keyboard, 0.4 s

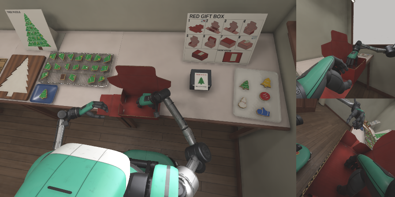R -124 947 330, -1 100 1, -98 -1 18, 64, tips 15 6 124, 21 85 125, 4 85 125, -13 87 122, -27 89 109. L -364 867 272, 78 59 -21, -57 51 -65, 29, tips 15 -25 124, 21 -70 125, 4 -69 125, -13 -70 122, -27 -72 109. Base. Camera 1764, -11 92 38, 99 12 0

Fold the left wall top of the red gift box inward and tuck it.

R> x2 L> a16 f10 s13 k9 q9 l7
